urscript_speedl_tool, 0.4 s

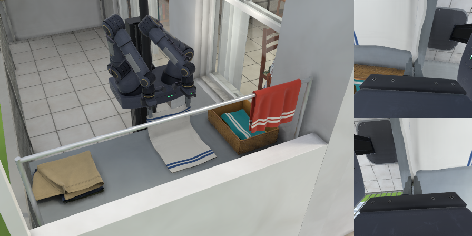R -153 1199 1611, 1 100 -4, 43 -4 -90, 3. L 57 1199 1711, 2 100 -4, -44 4 90, 3. Base. Camera 2143, 0 60 80, 100 0 0

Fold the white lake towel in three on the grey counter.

speedl(in_tool([-0.005, 0.052, 0.028, 0.31, 0.02, 0.00]), a=5) # right
rq_move(252) # right
speedl(in_tool([0.003, -0.050, 0.028, -0.31, -0.01, 0.00]), a=5) # left
rq_move(254) # left
set_base([0.000, 0.000, 0.000])
